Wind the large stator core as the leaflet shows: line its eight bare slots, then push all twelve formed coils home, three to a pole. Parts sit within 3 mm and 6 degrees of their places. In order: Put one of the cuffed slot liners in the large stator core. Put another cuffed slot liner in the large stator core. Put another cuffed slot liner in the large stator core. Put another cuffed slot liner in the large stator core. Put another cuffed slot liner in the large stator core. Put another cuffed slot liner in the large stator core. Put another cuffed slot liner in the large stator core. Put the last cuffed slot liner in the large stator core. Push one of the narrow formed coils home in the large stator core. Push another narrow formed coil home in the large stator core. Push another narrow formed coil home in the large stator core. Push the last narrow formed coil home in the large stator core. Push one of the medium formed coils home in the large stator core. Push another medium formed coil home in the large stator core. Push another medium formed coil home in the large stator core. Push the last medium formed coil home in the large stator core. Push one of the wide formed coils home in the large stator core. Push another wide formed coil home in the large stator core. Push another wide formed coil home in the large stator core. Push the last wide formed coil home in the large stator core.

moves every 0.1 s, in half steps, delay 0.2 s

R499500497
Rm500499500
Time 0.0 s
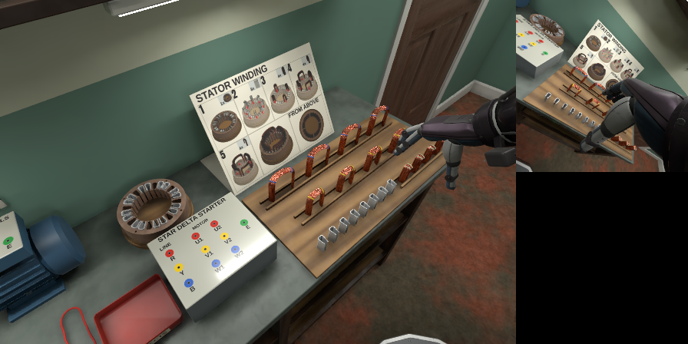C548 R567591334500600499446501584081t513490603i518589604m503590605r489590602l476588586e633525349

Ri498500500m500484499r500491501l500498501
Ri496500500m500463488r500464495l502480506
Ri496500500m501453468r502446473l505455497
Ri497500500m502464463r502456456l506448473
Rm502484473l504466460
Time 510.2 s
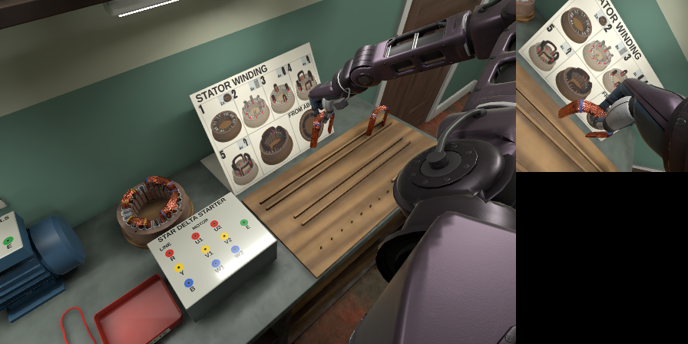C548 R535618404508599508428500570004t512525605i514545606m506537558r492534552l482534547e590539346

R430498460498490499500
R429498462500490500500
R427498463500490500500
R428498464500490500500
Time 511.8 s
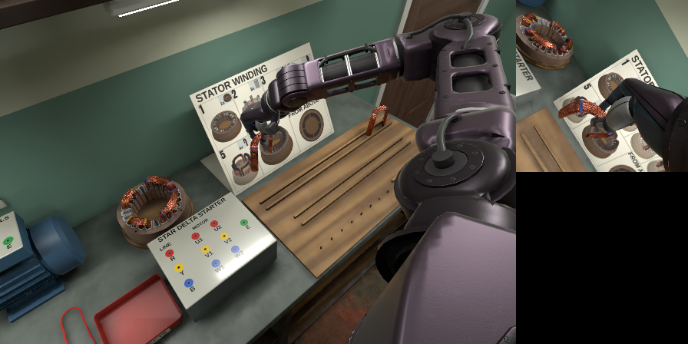C548 R495617385507599508417501556004t512525605i514545606m506537558r492534552l482534547e575553358

hold
hold
hold
R468498488500496500500
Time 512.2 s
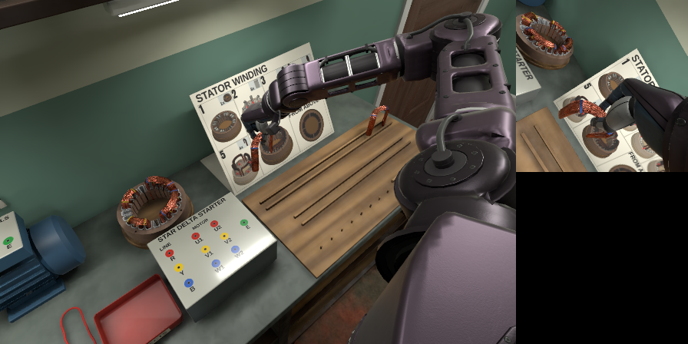C548 R495617385506599508417501556004t512525605i514545606m506537558r492534552l482534547e575553358

R437496476500492500500
R421498471500492500500
R424498475500492500500
R425498478500492500500
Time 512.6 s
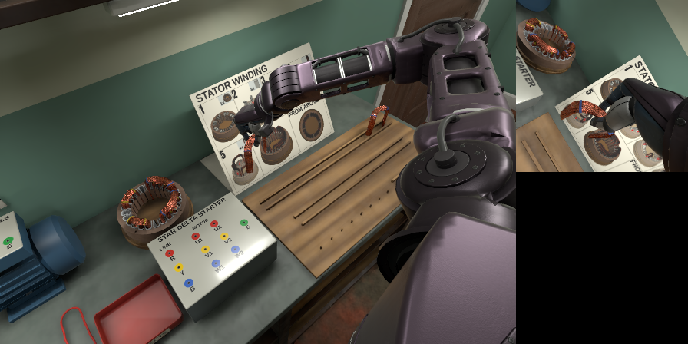C548 R489617383506599508416501553004t512525605i514545606m506537558r492534552l482534547e570556360

R422498479502492501500e432522513
R423498477502492501500
R423496477502490501500
R426500476500490500500
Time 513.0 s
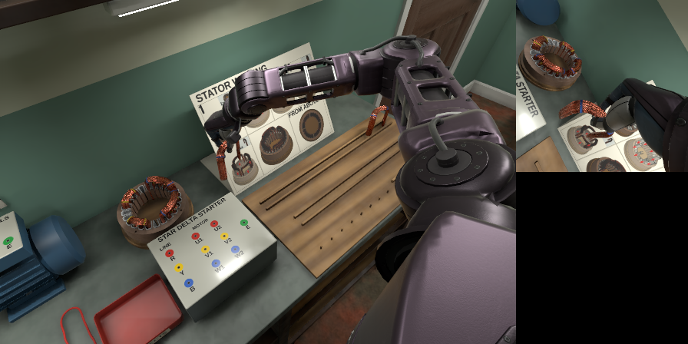C548 R475617379506599508413501549004t512525605i514545606m506537558r492534552l482534547e557563363

R423498477500492500500
R423498477500492500500
R423496477502492501500
R425498478502492501500e428508492
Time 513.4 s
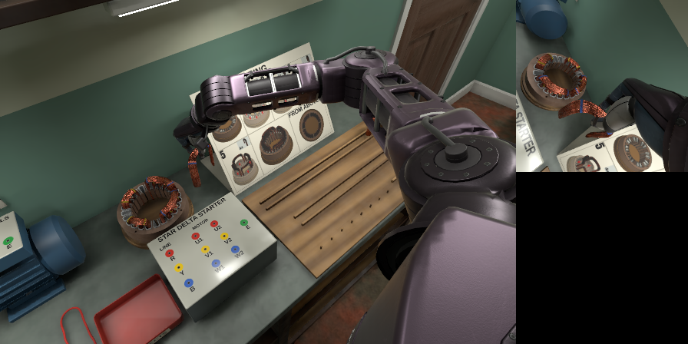C548 R456617374505599509410501543004t512525605i514545606m506537558r492534552l482534547e542568364

R425500478502492501500
R425502485500494500500
R425504490500496500500
R425508492500496500500
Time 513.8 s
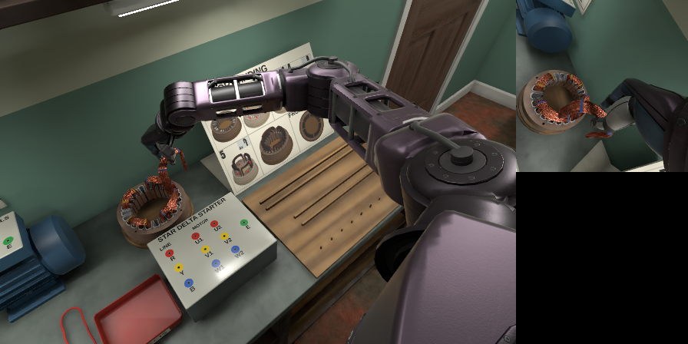C548 R442617371505599510407501538004t512525605i514545606m506537558r492534552l482534547e526571362

R424508494501496498500
R423506496503496499500
R428506496502496501500
R439514496502496501500
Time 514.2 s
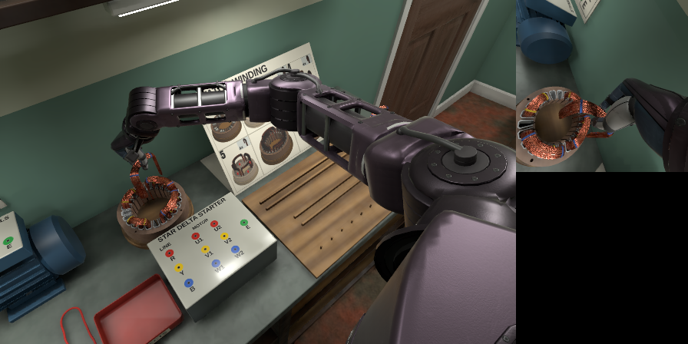C548 R423619369506599509406502534004t512525605i514545606m506537558r492534552l482534547e510573355

R457524498
R478530498500498500500
R494528499
R502518497
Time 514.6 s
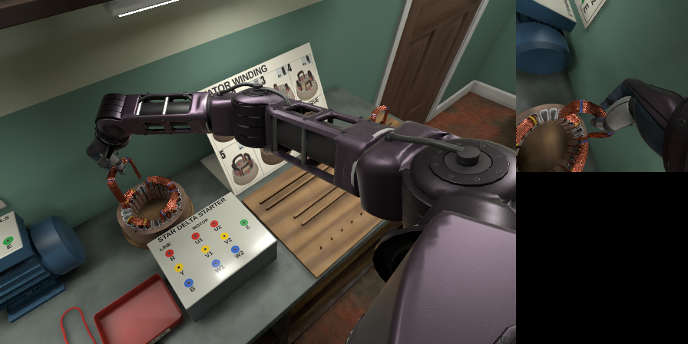C548 R410622369506599510405503532004t512525605i514545606m506537558r492534552l482534547e496573346

R502504497
hold
hold
hold
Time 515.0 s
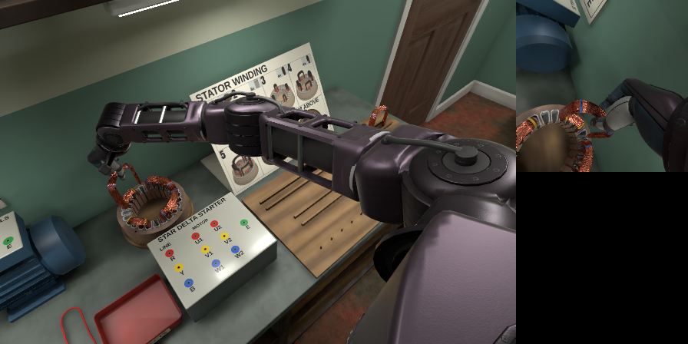C548 R409627369506599509405503531004t512525605i514545606m506537558r492534552l482534547e494575344

hold
R504496498
hold
hold
hold
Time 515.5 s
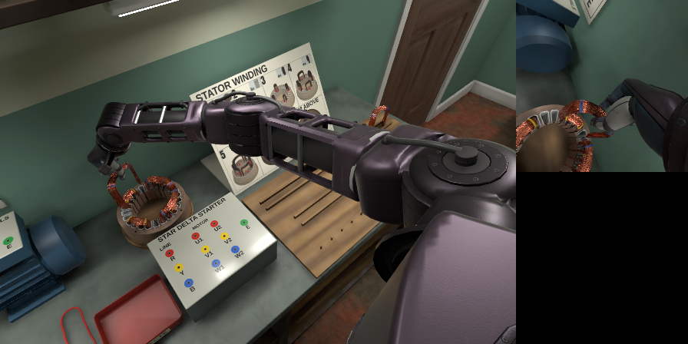C548 R409626369506599509405503531004t512525605i514545606m506537558r492534552l482534547e494575345

hold
hold
hold
hold
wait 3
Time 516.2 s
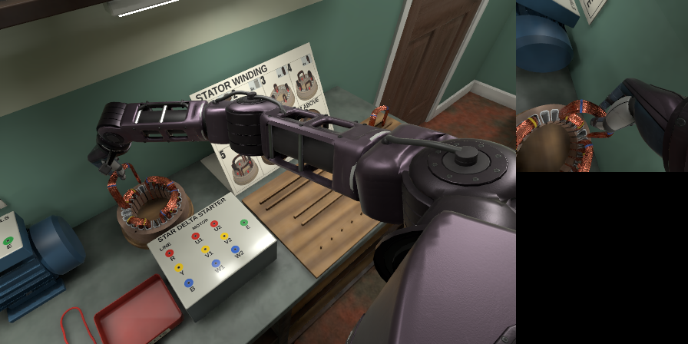C548 R410626369506599509405503531004t512525605i514545606m506537558r492534552l482534547e494575345

hold
R500500496
R499504495496498500500
R498504496
R498504496496498500500
R500510496
R502516497
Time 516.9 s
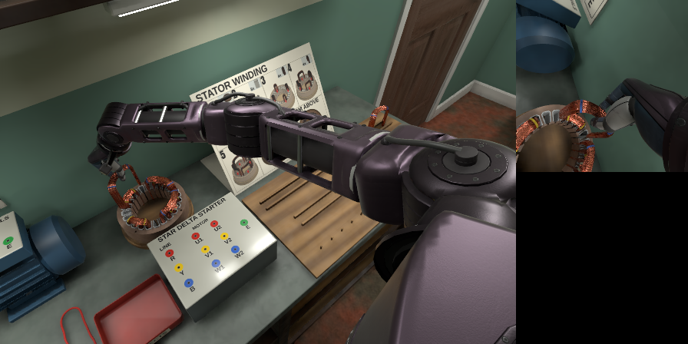C548 R409627369506600507405504530004t512525605i514545606m506537558r492534552l482534547e493575344

R502516497
R500512496
hold
hold
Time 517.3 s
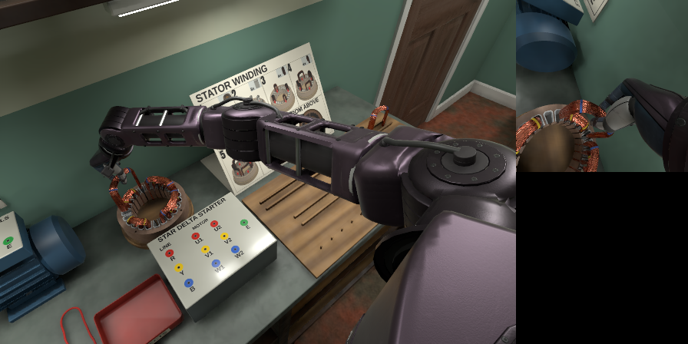C548 R409630368506600506405504530004t512525605i514545606m506537558r492534552l482534547e493577343

R501498498
hold
hold
hold
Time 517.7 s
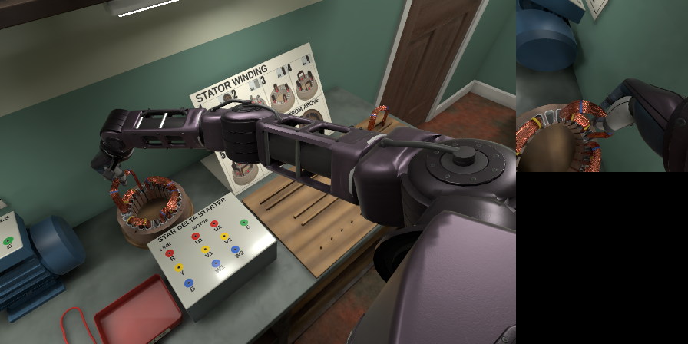C548 R409631368506600506405504530004t512525605i514545606m506537558r492534552l482534547e492577342

hold
hold
R502496497
hold
hold
